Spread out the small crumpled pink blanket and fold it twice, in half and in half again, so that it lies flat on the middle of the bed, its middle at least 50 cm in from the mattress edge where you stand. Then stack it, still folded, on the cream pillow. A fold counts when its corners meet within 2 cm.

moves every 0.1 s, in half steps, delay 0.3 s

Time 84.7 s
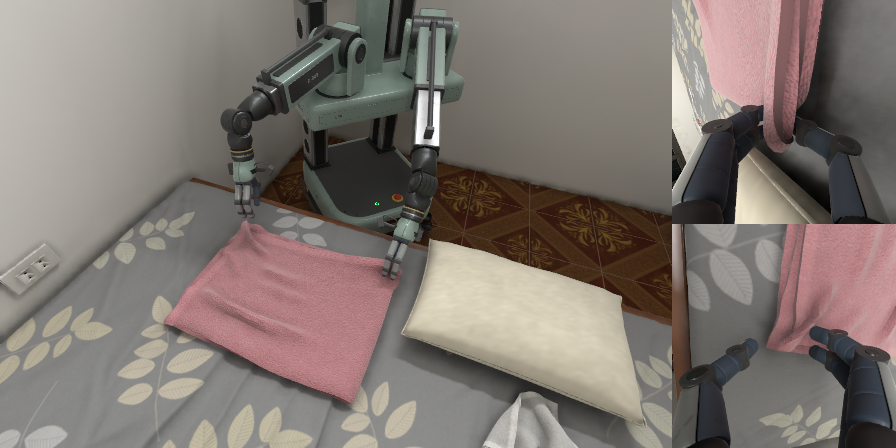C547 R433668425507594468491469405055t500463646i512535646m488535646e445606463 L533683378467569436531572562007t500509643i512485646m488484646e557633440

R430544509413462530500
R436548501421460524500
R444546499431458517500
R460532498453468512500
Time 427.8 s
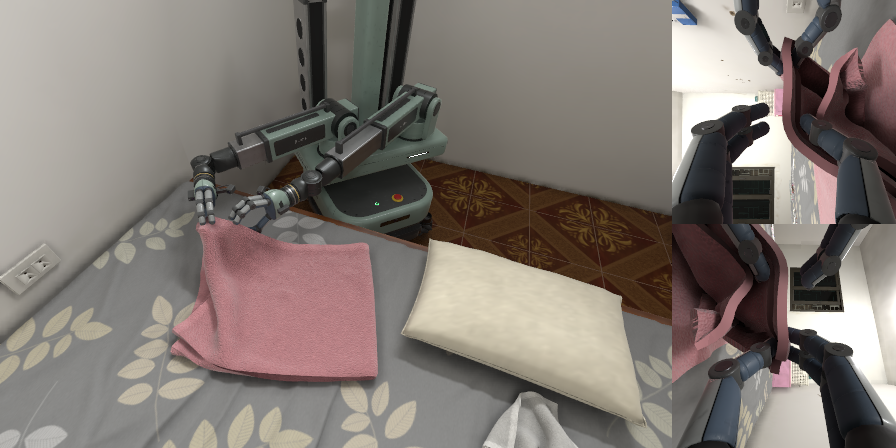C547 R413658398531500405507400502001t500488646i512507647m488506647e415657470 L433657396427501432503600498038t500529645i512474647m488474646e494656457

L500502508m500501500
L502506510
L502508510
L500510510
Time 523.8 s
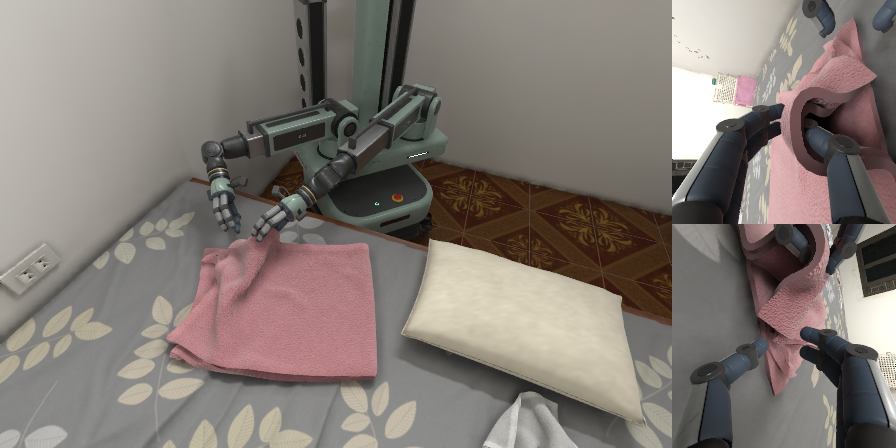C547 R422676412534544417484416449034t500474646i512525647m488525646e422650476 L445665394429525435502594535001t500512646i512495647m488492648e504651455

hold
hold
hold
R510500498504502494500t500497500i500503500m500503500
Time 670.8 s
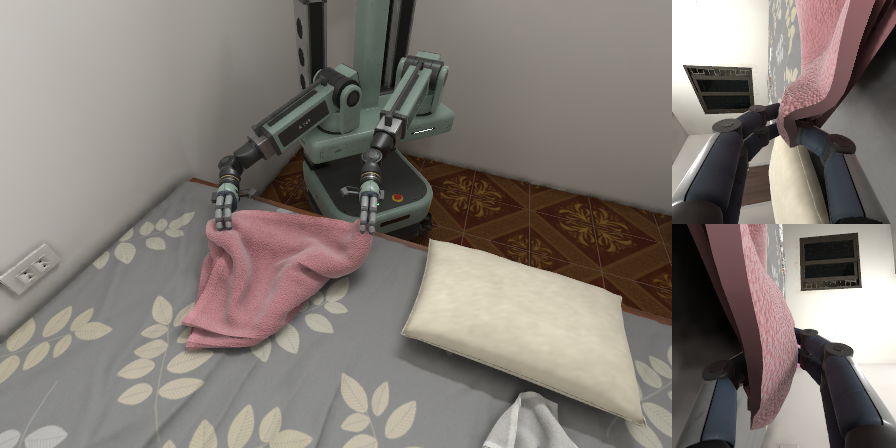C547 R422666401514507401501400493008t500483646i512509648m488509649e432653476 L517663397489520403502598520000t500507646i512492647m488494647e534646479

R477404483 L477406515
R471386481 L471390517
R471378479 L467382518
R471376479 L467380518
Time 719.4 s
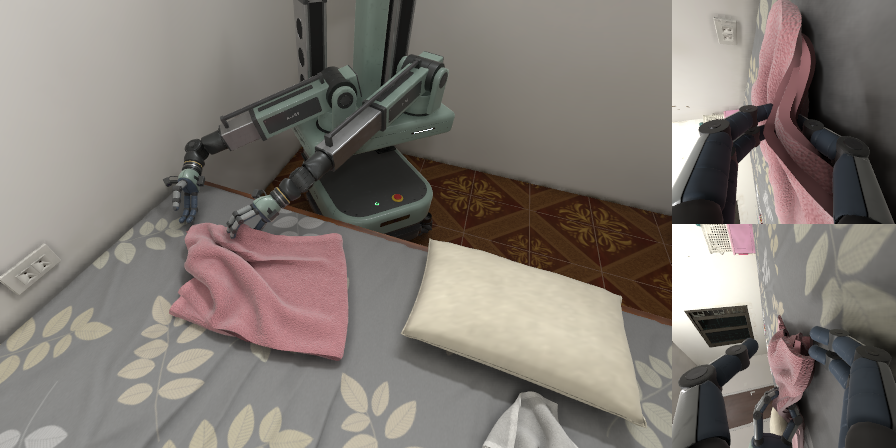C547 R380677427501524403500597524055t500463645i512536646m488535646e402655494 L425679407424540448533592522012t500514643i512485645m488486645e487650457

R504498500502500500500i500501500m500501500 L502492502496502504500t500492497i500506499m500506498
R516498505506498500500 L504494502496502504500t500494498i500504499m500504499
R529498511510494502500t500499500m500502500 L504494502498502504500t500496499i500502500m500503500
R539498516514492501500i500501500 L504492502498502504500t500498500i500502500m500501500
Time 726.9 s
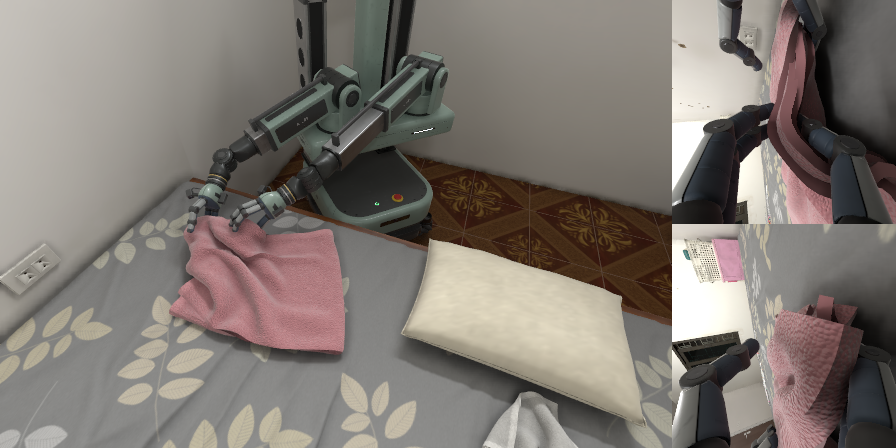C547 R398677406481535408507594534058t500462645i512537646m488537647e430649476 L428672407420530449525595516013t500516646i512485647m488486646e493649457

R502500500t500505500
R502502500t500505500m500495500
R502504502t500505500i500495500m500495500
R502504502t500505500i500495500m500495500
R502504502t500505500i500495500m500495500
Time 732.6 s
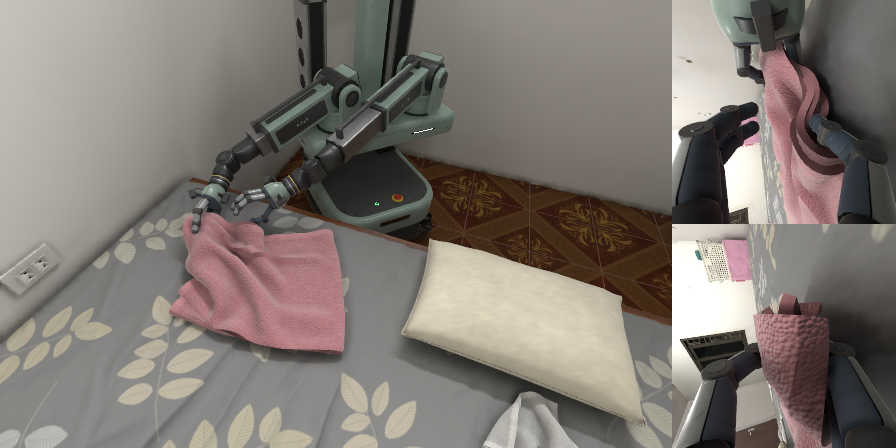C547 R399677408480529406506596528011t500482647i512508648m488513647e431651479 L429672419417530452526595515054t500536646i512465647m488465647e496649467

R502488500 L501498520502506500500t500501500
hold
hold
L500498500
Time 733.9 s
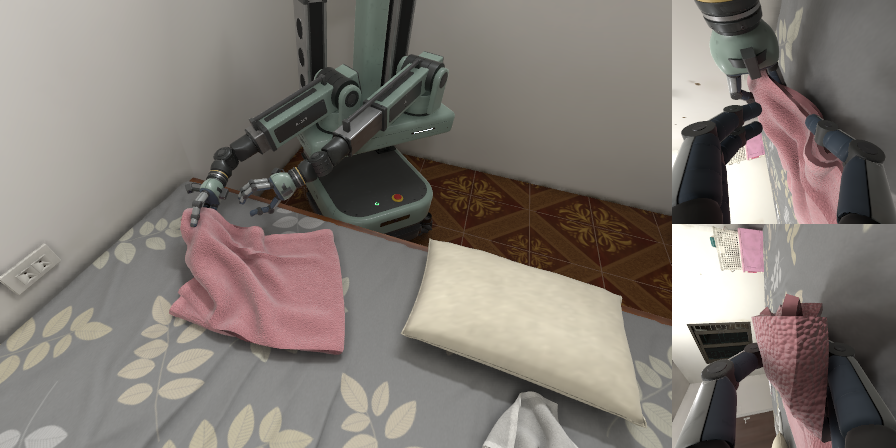C547 R400669407485521403492597523011t500482647i512508647m488512647e430650479 L434668427415533460534594505046t500532645i512469646m488469646e501646471

R522452491485468571500 L569426485454526462500t500496500i500503500m500503500
R526456495484474583500 L541440486442536459500t500500501i500501501m500501501
R532458498483478595500 L519450487432542455500t500497500i500502500m500502500
R534458500481482599500 L513454487428548455500t500500501i500501500m500501500
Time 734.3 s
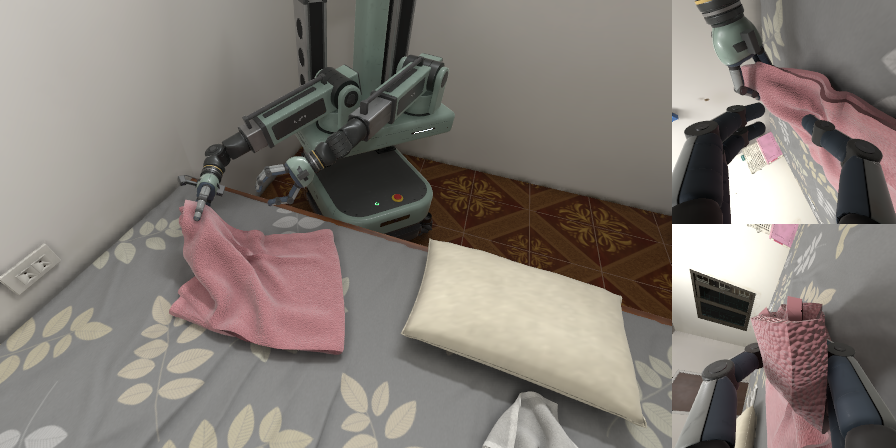C547 R403660405501511401450586509010t500483647i512508647m488512647e423647478 L450653424418543462554581478038t500528645i512472646m488472646e514626468

R536458500481484601500 L512454489426550454500t500497500i500502500m500502500
R536458500479486601500 L510454490426552454500t500500501
R536458498477488601500 L510456490426552456500
R534460498475490601500 L510456490426554456500i500501500m500501500
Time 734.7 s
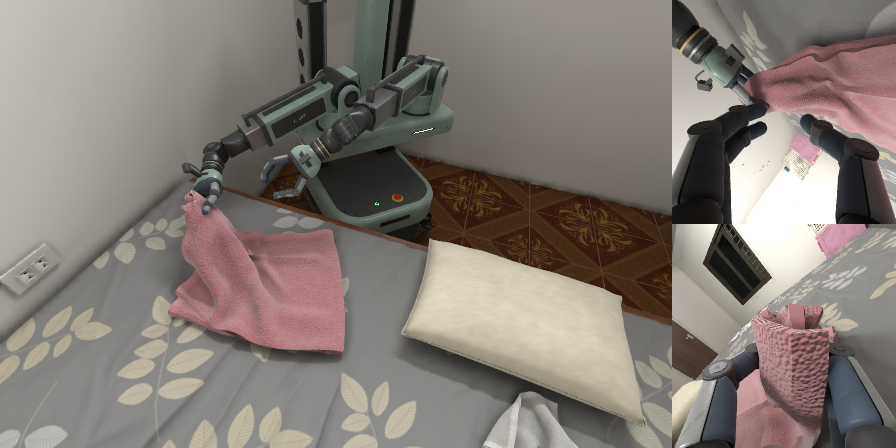C547 R408654404508505400415552495010t500483647i512508647m488511647e424646478 L453646422421549464560553439036t500526645i512474646m488474646e515619465

R534464500474492593500 L510456490428554457500
R534474504476496583500 L510456490428556457500t500499499i500501500m500501500
R536480506478498575500 L510456490430558457500m500501500
R534484506479498571500 L510454490430558457500t500498499i500502500m500502500
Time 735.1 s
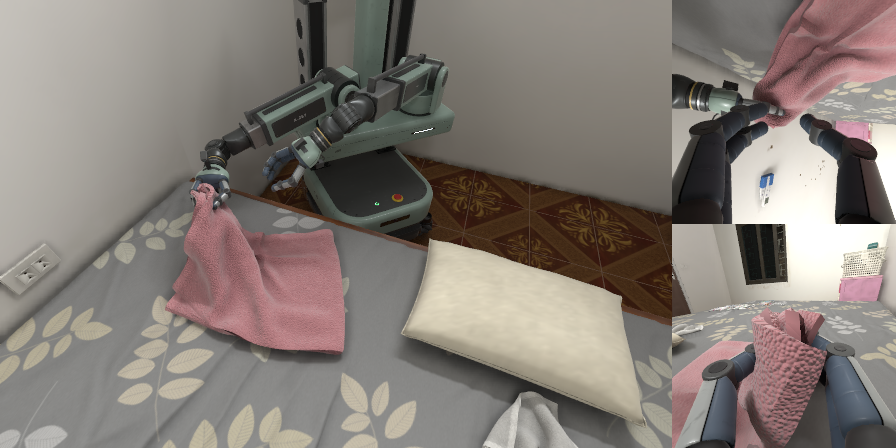C547 R415647404515497401402487486010t500483647i512508647m488511647e426643478 L455638420424555466539497408034t500526646i512475646m488475646e515608462

R526486505485500553500 L510454490430560457500t500496499i500501500
L510456490430560459500t500499500i500501500
L493468488438558463500t500497500i500502500m500503500
R502496502498498504500 L473482489447556471500t500501500i500501500m500501500
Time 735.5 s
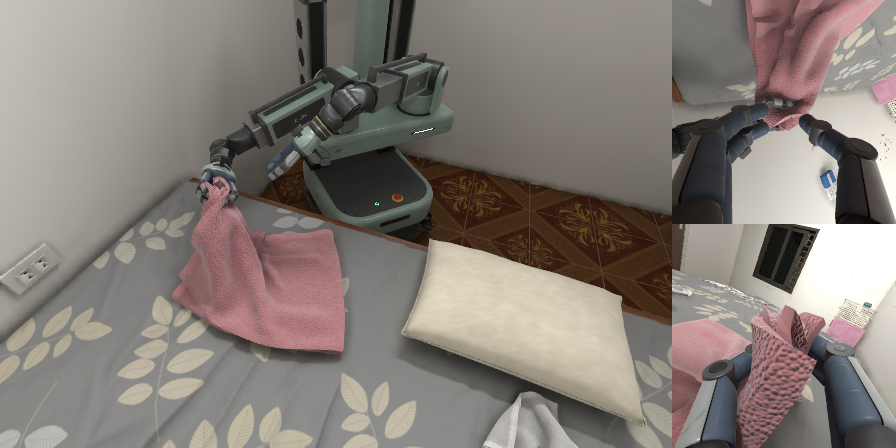C547 R421644405518492402416447489009t500483646i512508647m488511647e430643479 L456631418427560467501453412031t500524645i512476646m488477646e514599459

L455496488455552474500t500498500i500501500m500502500
L449502488457552478500t500501500m500499500
R500498500 L447502489457552478500
L447500489457552480500m500499500
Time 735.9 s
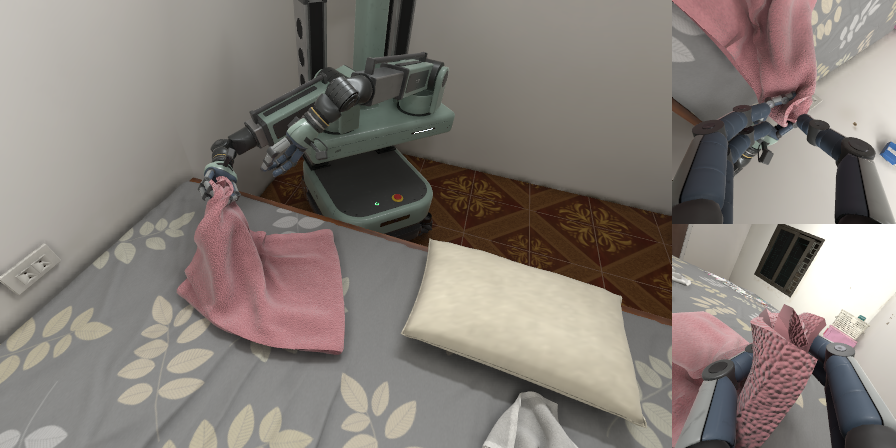C547 R421644405519491402419443489009t500483646i512508647m488511647e430643479 L454627417429563470467432435028t500523645i512477646m488478646e511595456

L449500488457552480500
L451502488459550482500
L464500492469538487500
L480498495
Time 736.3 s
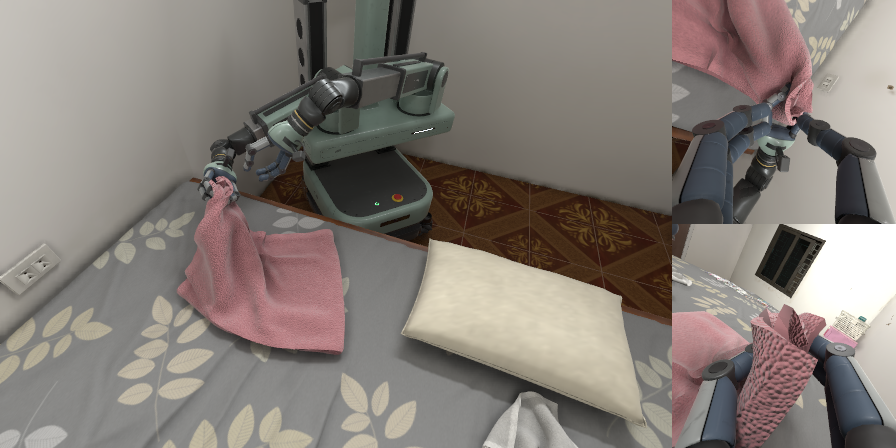C547 R421644405519491402419443489009t500483646i512508647m488510647e429644479 L445628415429566476442425468029t500523645i512478646m488478646e503594450

L494496498494508498500
hold
hold
L524494507514482507500i500499500
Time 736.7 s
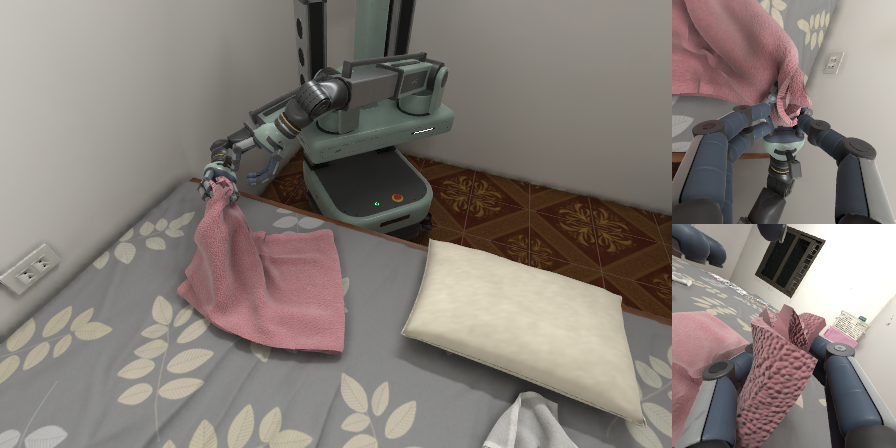C547 R421644405519491402419443489009t500483646i512508647m488510647e429644479 L439628413429567479432427494029t500523645i512478646m488478646e496593446

L547488512529464515500i500500501
L565486517539452520500
R500496500502502496500 L567484519541448522500m500499500
R494500492509500470500 L569484519543448522500
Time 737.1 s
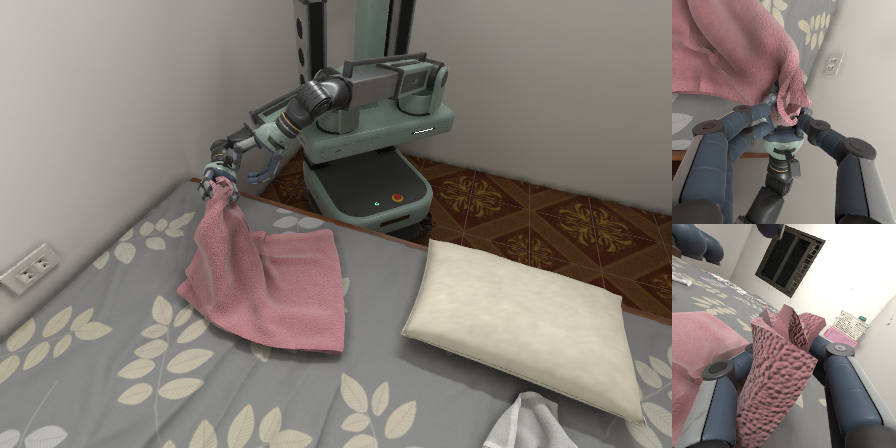C547 R421644405519491402419443489009t500483646i512508647m488510647e429644479 L440628414429567479434426487029t500523645i512477646m488478646e497593446

R487502487517498439500 L565488517545448524500t500501500i500499499
R481504481522498419500 L545502516553444529500
R477504479526500411500 L523520517564440537500
R477506479526500407500 L509532516572438543500
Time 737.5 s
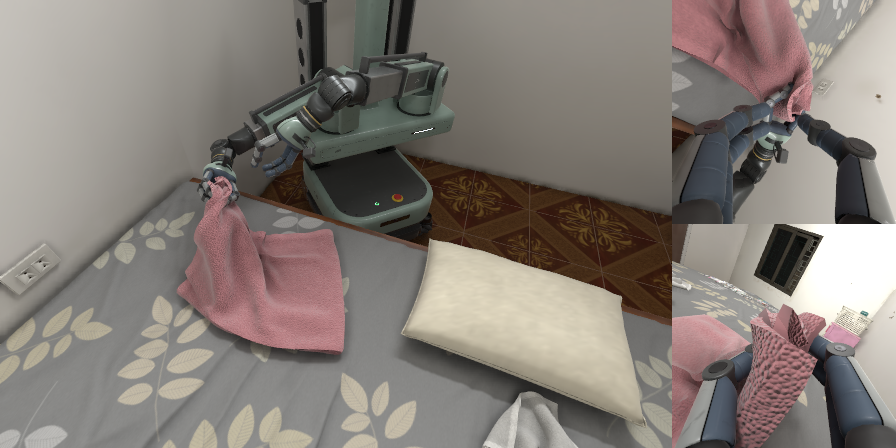C547 R420644405518492402413451488009t500483646i512508647m488511647e430643479 L452625417428564473454426451029t500523645i512477647m488477646e508593453

R479508481525502405500 L503538516576438544500m500499500
R482514491525502405500 L501538516578440544500
R484522503526504407500 L499538518580442546500t500501500
R486528511526504407500 L499538518580444546500
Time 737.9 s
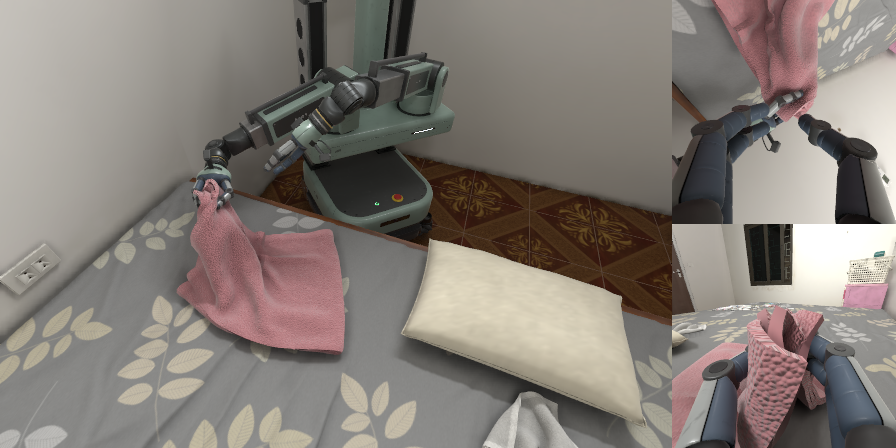C547 R416645401516497401401504484009t500483646i512508647m488511647e427642476 L456629419425558470492446416031t500524645i512476646m488477646e514598458

R487532513526506407500 L501540518582444548500
R487532515526508407500 L501538516582446548500
R487534515526508409500 L501540518584448548500i500499500m500499500
R489532515526510409500 L501538518584450548500
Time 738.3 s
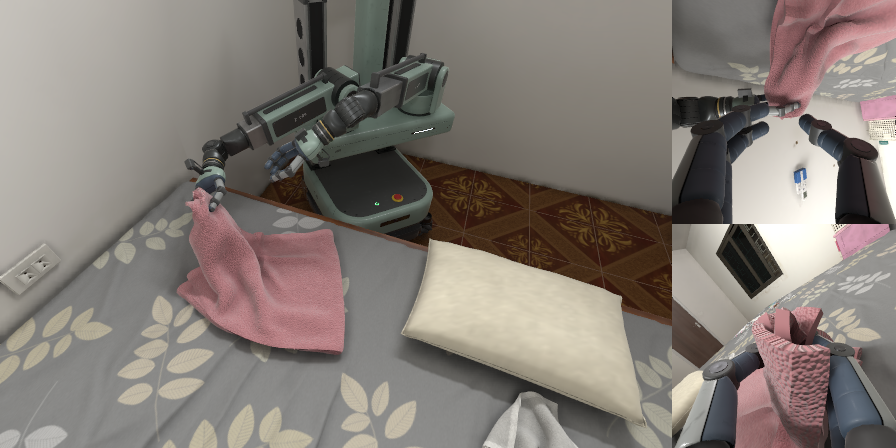C547 R413650401515504401419558490009t500484646i512508647m488511647e425642475 L455636422420552469532493406032t500525645i512476646m488476647e517607462

R489532513526510413500 L499540518584452548500t500501500
R491532516521510431500 L499540516586454548500
R493534520516508455500 L497540516584460548500
R497536524513504473500 L489544513568470543500
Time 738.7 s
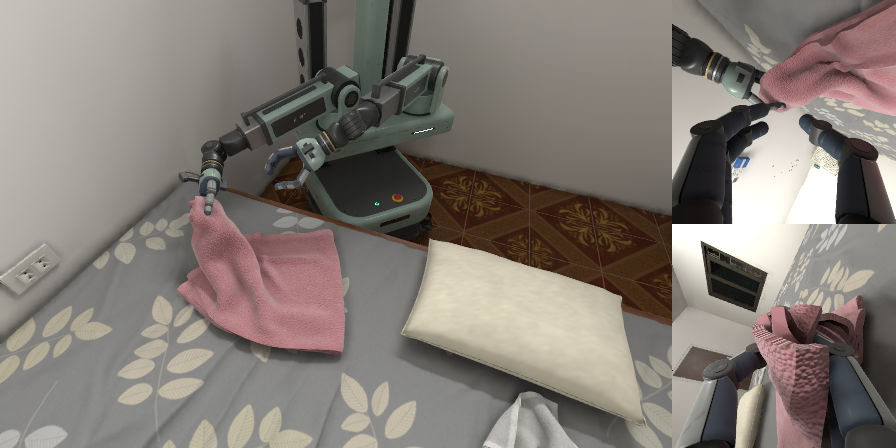C547 R411657404514512402467594507008t500484646i512508647m488511647e423644477 L455643426416543467553555436033t500525645i512476646m488475647e519619467

R499536526511504479500 L477550511548482536500i500499500
R499536526511504481500 L466556510534490532500
R497532524511504483500 L462558508527494529500
R499522516507502488500 L462558508525494529500
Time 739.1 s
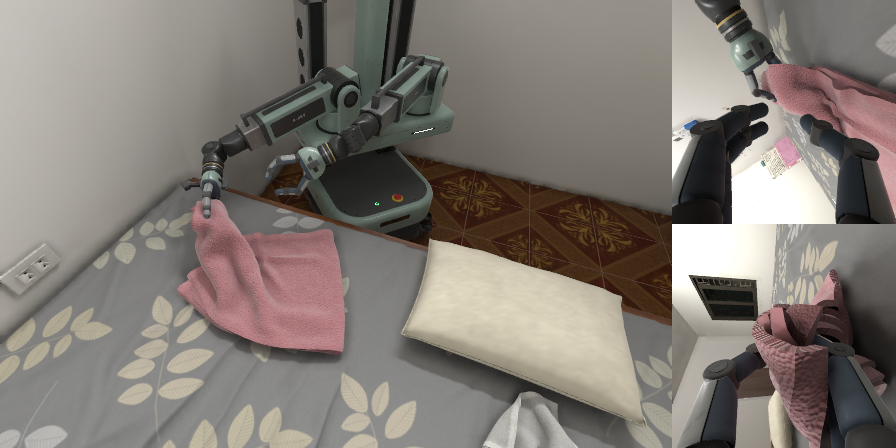C547 R410664408513517402489598516008t500484646i512508647m488511647e422647480 L453651428412535467543587476034t500526645i512475646m488475647e520629469

L462558508525496529500t500501500m500499500
L464558508527498529500
L466554508525498527500
L476536505519498517500
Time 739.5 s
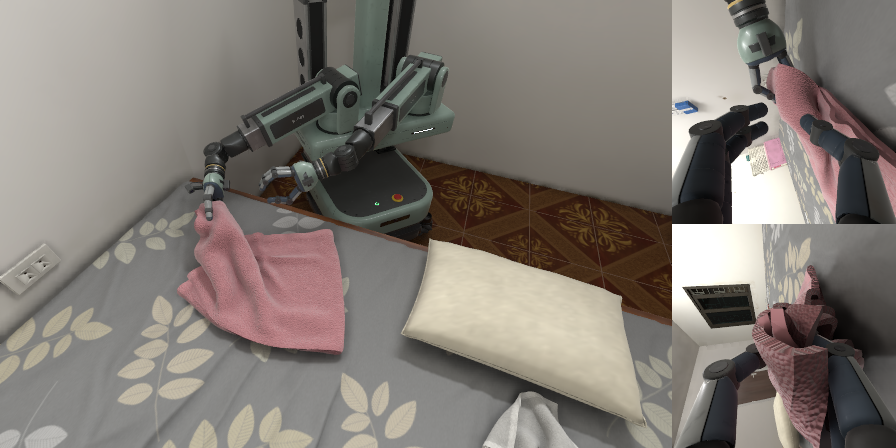C547 R409668411513521403497598520008t500484646i512508647m488511647e422649482 L447660429409526468530595491034t500526645i512475646m488475647e517639469

L488518503
hold
L500500500500500502500
hold
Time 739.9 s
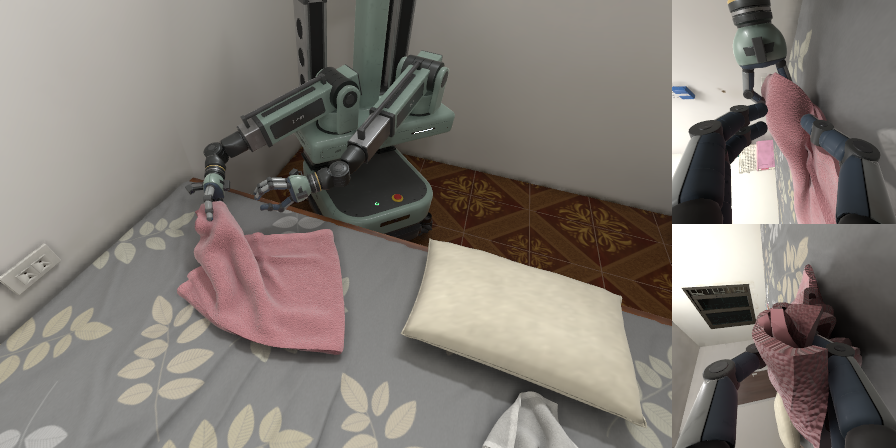C547 R409668411513521403497598521008t500484646i512508647m488511647e422649482 L441668430406517470517599504036t500527645i512475646m488474647e513651469

hold
L502496500
L516484493496494506500t500501500i500498500m500499500
L537460480493484520500
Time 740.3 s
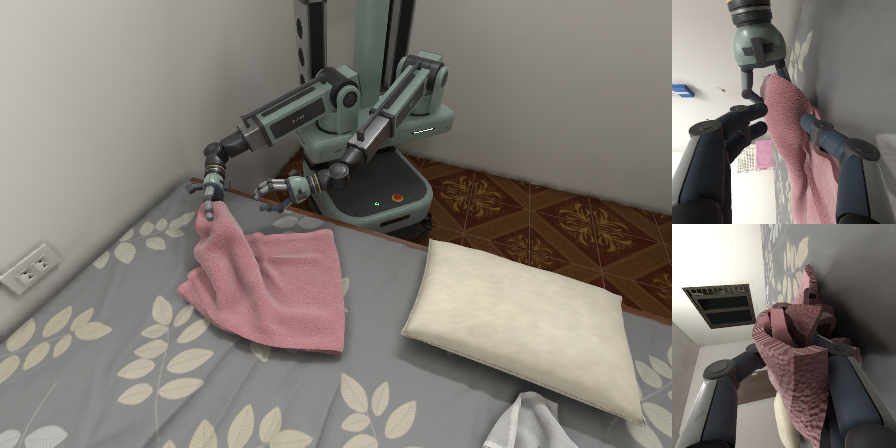C547 R409668411513521403497598521008t500484646i512508647m488511647e422649482 L441669431406516470516599505036t500527645i512475646m488474647e512653469

L558440467488474533500t500502500i500498500m500498500
L572430462484468539500
L584436456482460535500i500499500m500498500
L598452447485452525500
L605466439487444517500t500501500i500499500
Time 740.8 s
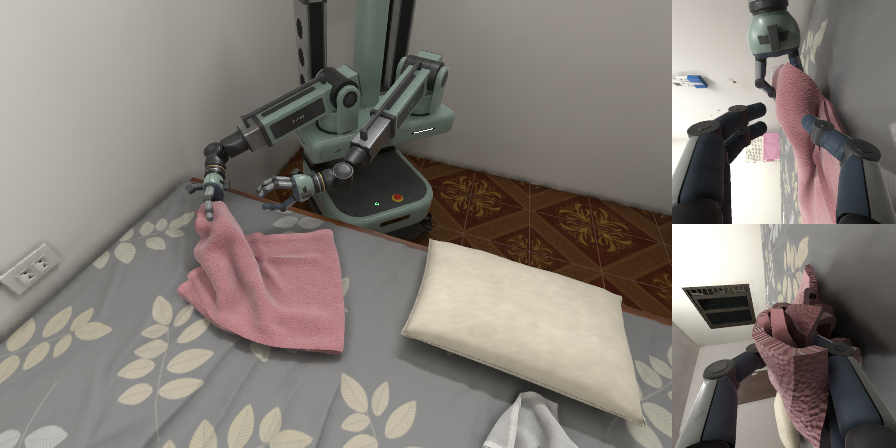C547 R409668411513521403497598521008t500484646i512508647m488511647e422649482 L447662427408503461503600501038t500528645i512473646m488473647e518653471

L609476437489442513500m500499500
L606484447494440506500t500501500i500498500m500499500
L596496465506442498500t500501500
L583504484516444491500t500501500m500499500
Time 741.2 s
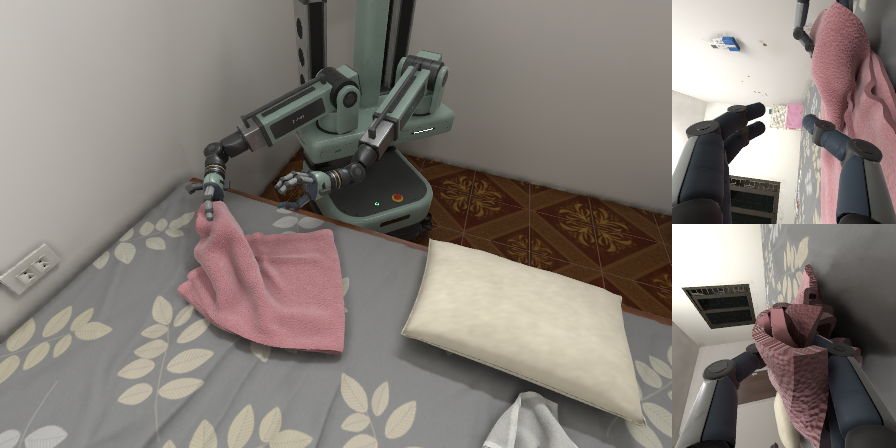C547 R409668411513521403497598521008t500484646i512508647m488511647e422649482 L464653417423486437490599490041t500529645i512472646m488472647e524654476

L572510495519450489500
L564512499521454489500t500501500m500499500
L550520508525464489500
L531530521531476486500
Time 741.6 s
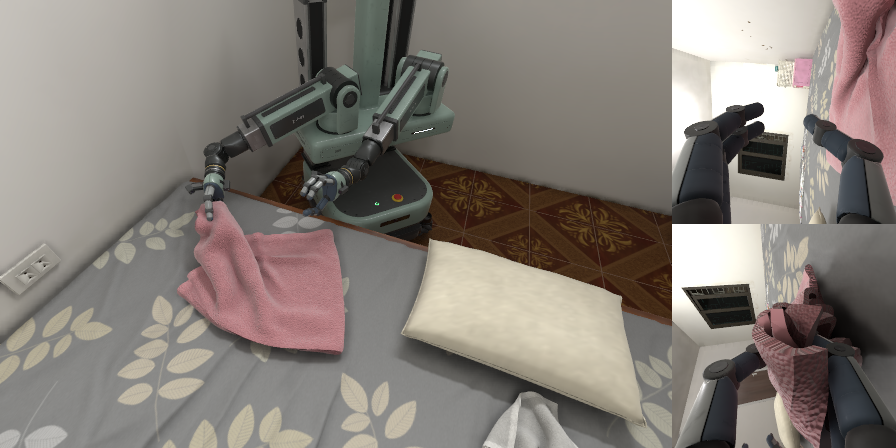C547 R409668411513521403497598521008t500484646i512508647m488511647e422649482 L481652411448489415495599490043t500530645i512470646m488471647e525651483

L514538531537486486500t500501500i500499500m500499500
L506542536539492486500
L502542536539494488500
L504546536541496486500
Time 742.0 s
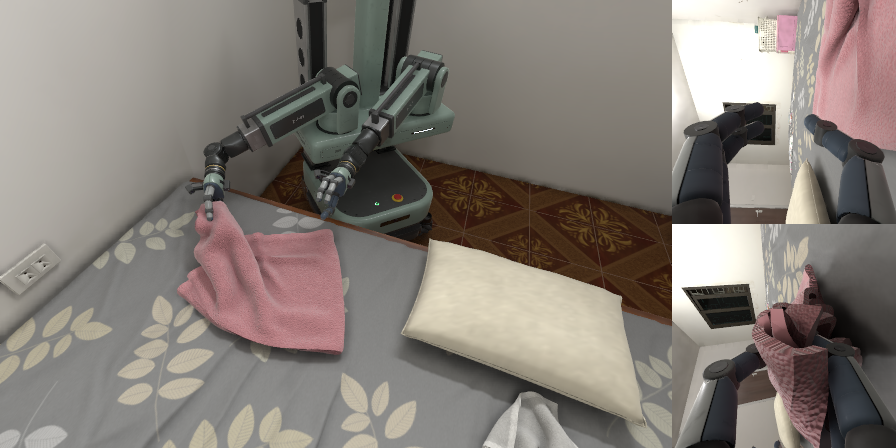C547 R409668411513521403497598521008t500484646i512508647m488511647e422649482 L489657412466506406502600506044t500531645i512470646m488470647e524646490

L502548538543496486500
L496554536543498486500
L492558532541500488500
L489560527540500490500
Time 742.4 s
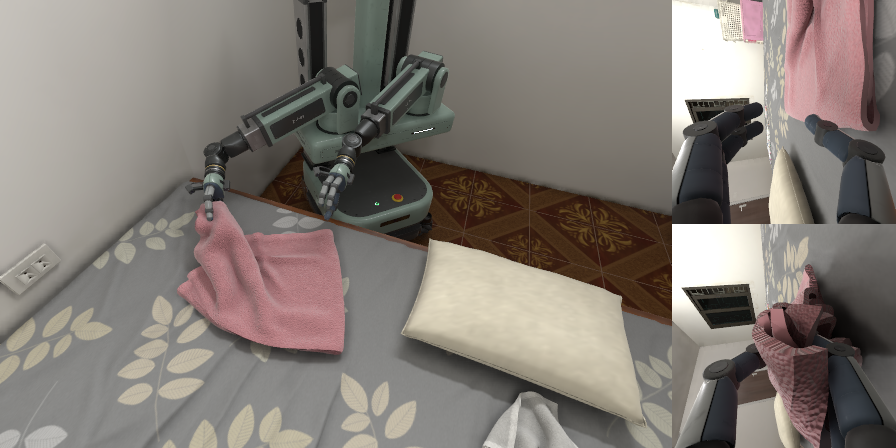C547 R409668411513521403497598521008t500484646i512508647m488511647e422649482 L490663417470527408508596525045t500532645i512470646m488469647e523642492

L489556525536500490500
L491538516526500493500
L496518510
hold
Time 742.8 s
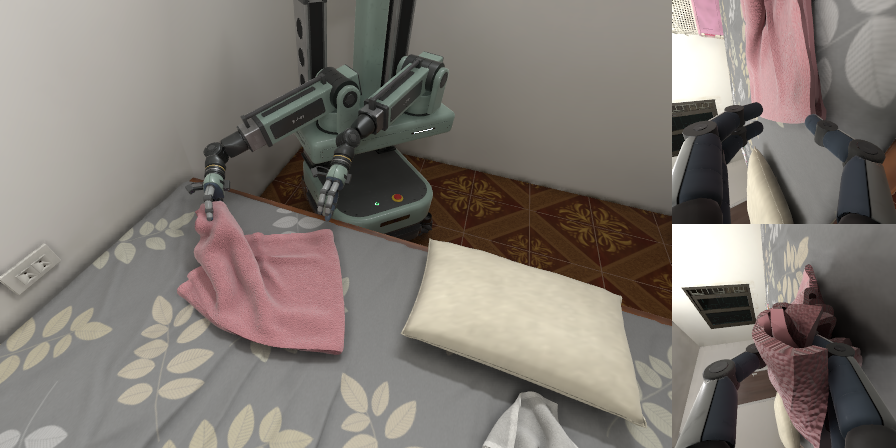C547 R409668411513521403497598521008t500484646i512508647m488511647e422649482 L489675424475552419515585550045t500532645i512469646m488469647e520639492

L502500500
hold
hold
hold
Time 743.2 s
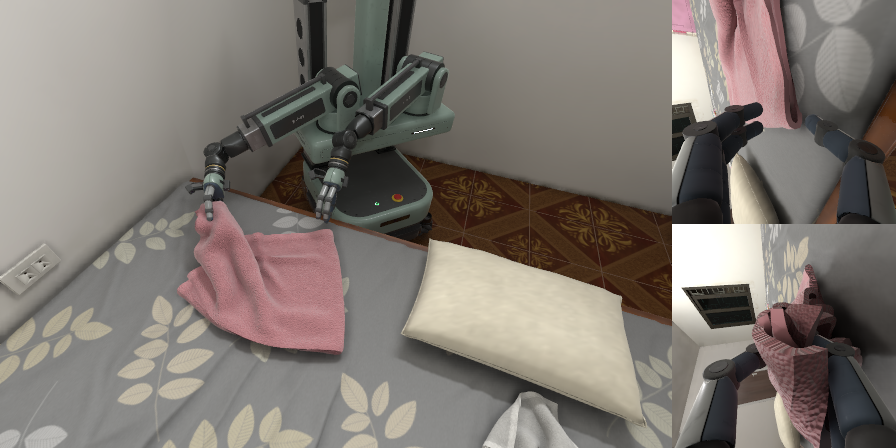C547 R409668411513521403497598521008t500484646i512508647m488511647e422649482 L488679426476560423518580557045t500532645i512469646m488469647e519639491

L501504484502498500500
L500510466506494500500
L500514454508492498500
L500512452508492498500
L500508456506494498500
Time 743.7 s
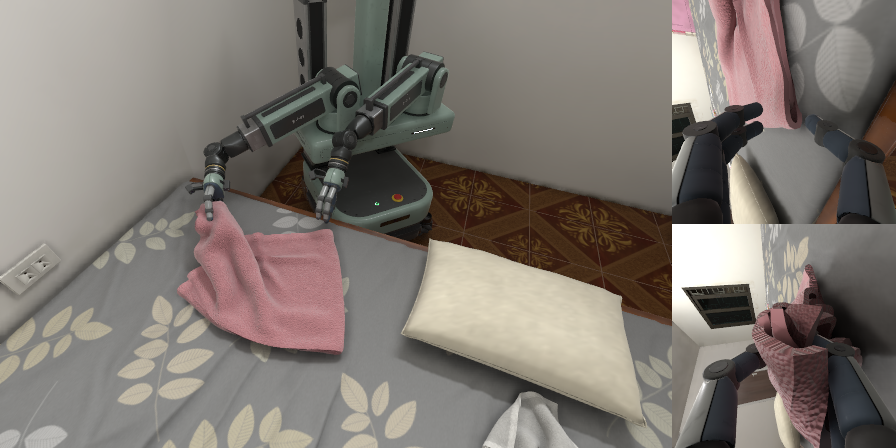C547 R409668411513521403497598521008t500484646i512508647m488511647e422649482 L488679425476560424518580557045t500532645i512469646m488469647e518639490

L500504462506496500500
L500502468506496500500
L501500470506496500500
L501500470506496498500
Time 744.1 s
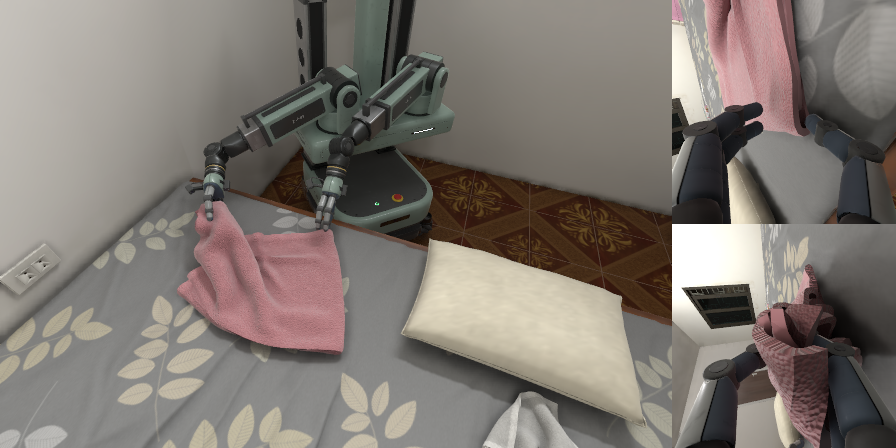C547 R409668411513521403497598521008t500484646i512508647m488511647e422649482 L488682417480564425516577562045t500532645i512469646m488469647e515639482

L502500468506498498500
L500500468506498498500
L501500470506498500500
L497502474506498500500
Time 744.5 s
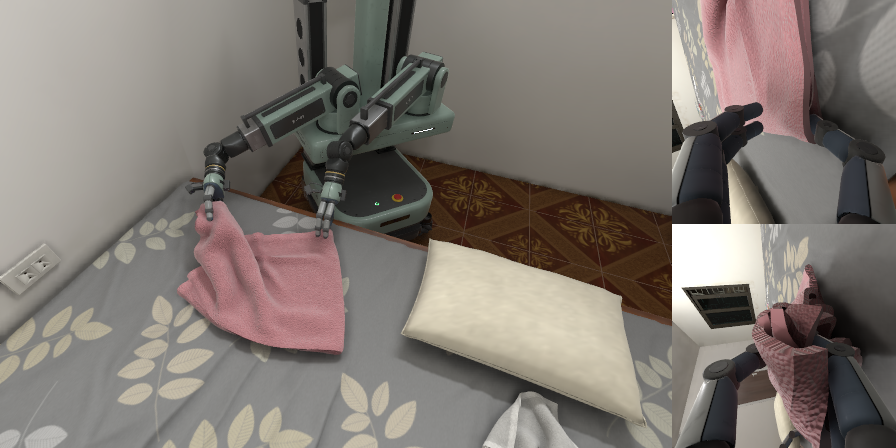C547 R409668411513521403497598521008t500484646i512508647m488511647e422649482 L488682412482566427515575565045t500532645i512469646m488469647e513639476

L493502476
L489502477504500498500
L489502479506500498500
L493502484
